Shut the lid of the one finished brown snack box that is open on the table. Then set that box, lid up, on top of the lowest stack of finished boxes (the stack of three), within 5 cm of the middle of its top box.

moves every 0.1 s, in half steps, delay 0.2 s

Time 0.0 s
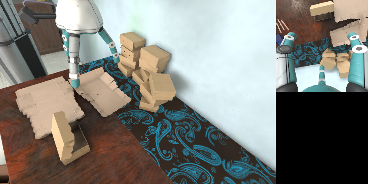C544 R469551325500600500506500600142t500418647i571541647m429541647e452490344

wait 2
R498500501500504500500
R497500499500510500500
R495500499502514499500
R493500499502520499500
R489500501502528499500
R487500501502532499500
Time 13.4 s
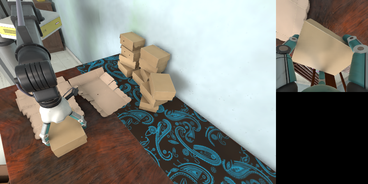C544 R440617314500600500559500420124t500429648i561534647m439534648e427554335

R500444500e500456500
R500442500e500456500
R500444500e500456500
R500442500e501456502
R500444500e501456502
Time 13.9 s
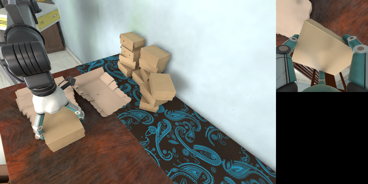C544 R440604314500600500559500420124t500429648i561534647m439534648e427541334

R500442500e501456502
R500446500e500456500
R500454500e500456500
R500466500e500466500
R498484501e501484502
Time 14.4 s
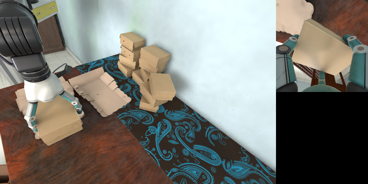C544 R440593314500600500559500420124t500429648i561534647m439534648e427531334

hold
R500500500
hold
hold
hold
R505500501
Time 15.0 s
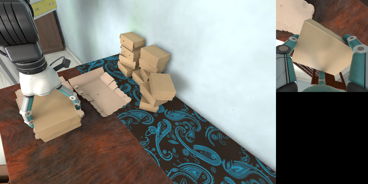C544 R440588314500600500559500420124t500429648i561534647m439534648e426527335

R520500507500502500500
R542500513500506500500
R565500521500510500500
R586500529500512500500
R603500540500516500500t500504501i487494502
R619500552500518500500
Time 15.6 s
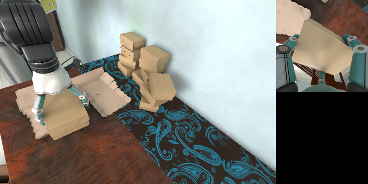C544 R451588317500600500555500416124t500429648i561534647m439534648e439527338

R632500563500520500500
R643500573500520500500i487495502
R647500584499522498500
R647500593499522498500
R642500601502522499500
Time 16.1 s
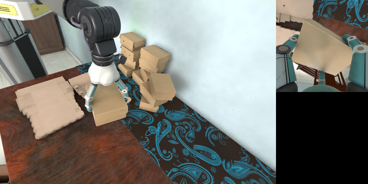C544 R487588333499600500539500408124t500429648i561534647m439534648e472527353

R637500606502522499500
R628500607499522498500
R614500603499520498500
R598500596502516499500
R582500584502514499500
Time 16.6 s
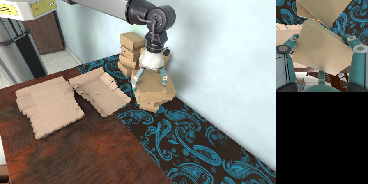C544 R524588362500600499519499402124t500429648i561534647m439534648e506527378

R566500571502512499500
R546500552500508500500
R528500533500504500500
R511500515
hold
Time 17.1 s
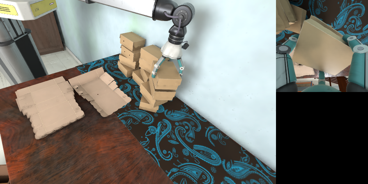C544 R543588381499600500508500400124t500429648i561534647m439534648e521527392

R500500500
hold
hold
R500506500e499508498
R500520500e500520500
R500532500e500532500
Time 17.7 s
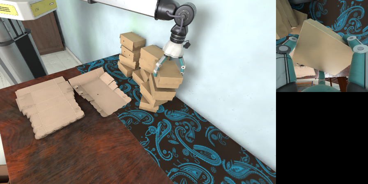C544 R543588382500600500508500400124t500429648i561534647m439534648e521527393

R500532500e500532500
R500520500e500520500
hold
hold
R502500499500502500500
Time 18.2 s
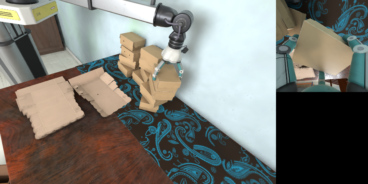C544 R543595382500600500508500400124t500429648i561534647m439534648e521533392

R500500500
R500500500500500500500
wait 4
Rt500502500i493497501m507497501
Rt500501500i499500500m501500500
Rt500499500i501500500m499500500
Rm499500500
Rt500499500i500500501m499501500
Rt500499500i500501500
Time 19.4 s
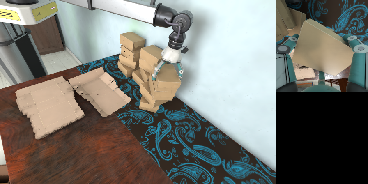C544 R543595382500600500507500400128t500427648i563534647m438534647e521533393

Rt500496500i503503500m497502500
Rt500492499i507505500m493505500
Rt500492499i507505500m493505500
hold
Ri502502500m498502500
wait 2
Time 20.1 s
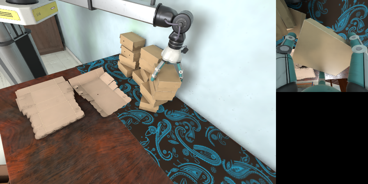C544 R543595382500600500507500400142t500418647i571541647m429541647e521533393

hold
R500496500
R500484500e502484499
R500468500e502468499
R500452500e502460499
R500444500e500456500
R500442500e500456500
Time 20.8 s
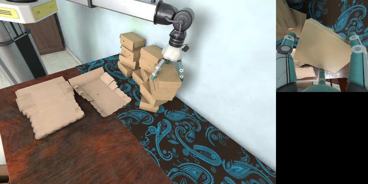C544 R543591382500600500507500400142t500418647i571541647m429541647e521530393

R500444500e500456500
R500452500e500456500
R500468500e500468500
hold
hold
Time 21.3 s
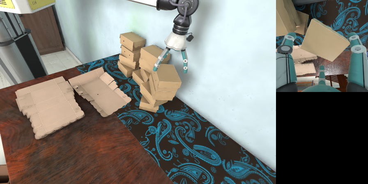C544 R543578382500600500507500400142t500418647i571541647m429541647e521516393

hold
hold
hold
hold
hold
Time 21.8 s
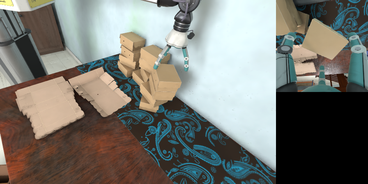C544 R543577382500600500507500400142t500418647i571541647m429541647e521516392

hold
hold
hold
hold
hold
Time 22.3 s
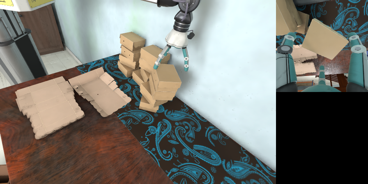C544 R543577382500600500507500400142t500418647i571541647m429541647e521516392

done
